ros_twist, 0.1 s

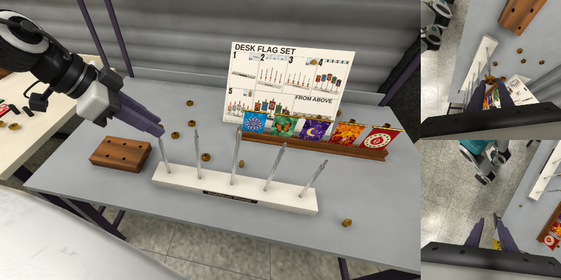R 300 -361 338, 0 1 -100, 87 50 0, 38. L 391 292 236, 43 -39 -82, 67 74 0, 31. Base. Head 25 48. Camera 142 33 557, 61 28 -74, 42 -91 0

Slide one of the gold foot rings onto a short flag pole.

right_twist: {linear: {x: 0.000, y: 0.000, z: 0.000}, angular: {x: 0.00, y: 0.00, z: 0.00}}
right_gripper: {position: 0.038}
left_twist: {linear: {x: 0.001, y: -0.002, z: -0.007}, angular: {x: 0.00, y: 0.00, z: 0.00}}
left_gripper: {position: 0.001}
cmd_vel: {linear: {x: 0.000, y: 0.000}, angular: {z: 0.00}}
head: {pan: 0.00, tilt: 0.00}
